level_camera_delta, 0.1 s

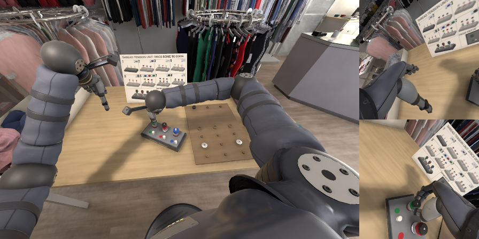R -134 456 414, 1 100 0, -38 0 92, 18, tips 15 30 124, 24 64 125, 6 62 124, -10 41 57, -21 40 52. L -305 307 391, 0 100 0, 47 0 -88, 96, tips 15 12 123, 21 -106 124, 4 -106 125, -13 -107 122, -28 -104 102. Base. Camera 545, 0 74 67, 100 0 0

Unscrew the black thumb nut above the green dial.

R500499500500464501485t502515496i499494498m501495498r499501499l500500499 L500501500 B500500500
